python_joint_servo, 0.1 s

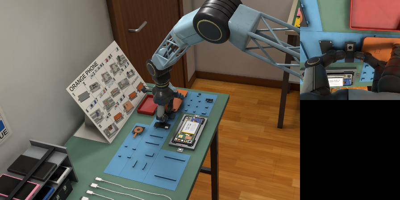R joints 7 65 -21 76 24 41 58, 809 -289 14, 0 -7 -100, -4 -100 7, 22, tips 0 -24 158, 30 121 160, 0 21 160, -30 122 159. Torso joints 605. Camera 310 883 1034, 36 -73 -59, -93 -36 -12
arm.servo_j([0.123, 1.137, -0.375, 1.334, 0.416, 0.724, 1.006])
arm.gripper.move(0.022)
arm.move_thumb(0.000, -0.024, 0.158)
arm.move_index(0.030, 0.121, 0.160)
arm.move_middle(0.000, 0.021, 0.160)
arm.move_ring(-0.030, 0.122, 0.159)
torso.move(0.605)

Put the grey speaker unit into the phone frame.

arm.servo_j([0.122, 1.135, -0.376, 1.335, 0.415, 0.725, 1.006])
arm.gripper.move(0.019)
arm.move_thumb(0.000, -0.023, 0.157)
arm.move_index(0.030, 0.115, 0.164)
arm.move_middle(0.000, 0.019, 0.159)
arm.move_ring(-0.030, 0.116, 0.164)
